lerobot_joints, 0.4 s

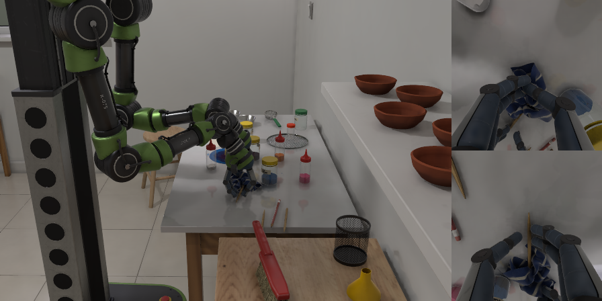R joints -42 3 97 -30 -74 -130, 447 41 27, -1 0 -100, -99 10 0, 14, tips 0 -16 146, 12 15 147, -12 15 147. L joints -10 -14 116 -17 -65 -154, 436 187 36, 0 0 -100, 97 24 0, 0, tips 0 2 141, 12 -3 143, -12 -7 145. Torso joints 618. Base. Camera 507 -1347 728, -7 93 -37, 100 7 -1
{"right_j1.pos": -42.3, "right_j2.pos": 2.9, "right_j3.pos": 97.5, "right_j4.pos": -30.0, "right_j5.pos": -73.7, "right_j6.pos": -130.3, "right_grip.pos": 11, "right_thumb_x.pos": 0.0, "right_thumb_y.pos": -15.9, "right_thumb_z.pos": 145.7, "right_index_x.pos": 11.5, "right_index_y.pos": 15.0, "right_index_z.pos": 146.9, "right_middle_x.pos": -11.5, "right_middle_y.pos": 14.8, "right_middle_z.pos": 146.9, "left_j1.pos": -10.2, "left_j2.pos": -13.7, "left_j3.pos": 115.5, "left_j4.pos": -17.0, "left_j5.pos": -65.4, "left_j6.pos": -153.7, "left_grip.pos": 0, "left_thumb_x.pos": 0.0, "left_thumb_y.pos": 2.1, "left_thumb_z.pos": 141.0, "left_index_x.pos": 11.5, "left_index_y.pos": -2.6, "left_index_z.pos": 143.1, "left_middle_x.pos": -11.5, "left_middle_y.pos": -6.9, "left_middle_z.pos": 145.2, "t1.pos": 617.7, "forward.pos": 0.0, "left.pos": 0.0, "turn_left.pos": 0.0}

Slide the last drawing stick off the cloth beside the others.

{"right_j1.pos": -42.5, "right_j2.pos": 3.3, "right_j3.pos": 97.1, "right_j4.pos": -30.2, "right_j5.pos": -74.0, "right_j6.pos": -129.8, "right_grip.pos": 11, "right_thumb_x.pos": 0.0, "right_thumb_y.pos": -16.1, "right_thumb_z.pos": 145.7, "right_index_x.pos": 11.5, "right_index_y.pos": 14.4, "right_index_z.pos": 147.1, "right_middle_x.pos": -11.5, "right_middle_y.pos": 14.7, "right_middle_z.pos": 146.9, "left_j1.pos": -9.8, "left_j2.pos": -13.7, "left_j3.pos": 115.6, "left_j4.pos": -16.9, "left_j5.pos": -65.3, "left_j6.pos": -153.8, "left_grip.pos": 0, "left_thumb_x.pos": 0.0, "left_thumb_y.pos": -10.0, "left_thumb_z.pos": 134.6, "left_index_x.pos": 11.5, "left_index_y.pos": 6.6, "left_index_z.pos": 138.7, "left_middle_x.pos": -11.5, "left_middle_y.pos": 7.7, "left_middle_z.pos": 138.0, "t1.pos": 617.7, "forward.pos": 0.0, "left.pos": -0.1, "turn_left.pos": 0.0}
